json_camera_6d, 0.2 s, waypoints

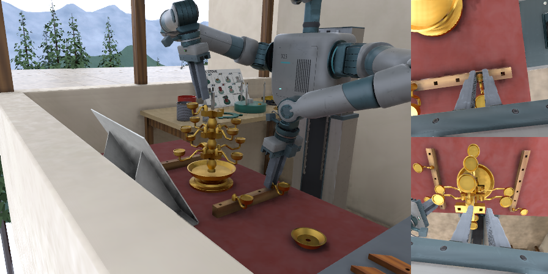R -10 -140 1077, 20 91 37, -48 -24 84, 28. L 209 146 1043, -16 87 46, 81 -15 56, 15. Base. Camera 463, 1 -96 -26
{"right": {"position": [-0.010, -0.140, 1.077], "rotation": [-0.852, 0.351, -0.387, -0.481, -0.237, 0.844], "gripper": 0.028}, "left": {"position": [0.209, 0.146, 1.043], "rotation": [-0.559, -0.463, 0.687, 0.813, -0.147, 0.563], "gripper": 0.015}, "base": [0.000, 0.000, 0.000]}

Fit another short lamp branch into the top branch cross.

{"right": {"position": [-0.018, -0.134, 1.129], "rotation": [-0.924, 0.313, -0.221, -0.305, -0.252, 0.919], "gripper": 0.028}, "left": {"position": [0.209, 0.140, 1.041], "rotation": [-0.557, -0.472, 0.683, 0.813, -0.141, 0.565], "gripper": 0.000}, "base": [0.000, 0.000, 0.000]}
